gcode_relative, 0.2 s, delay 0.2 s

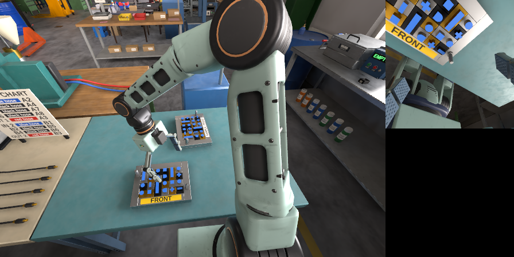R 320 192 175, -19 -31 -93, 86 -50 0, 138. Base. Camera 0 128 702, 69 -6 -72, -8 -100 0

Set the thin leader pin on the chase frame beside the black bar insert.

G91 G1 X0.6 Y1.0 Z0.0 A-0.4 B0.0 C0.9 S138.0
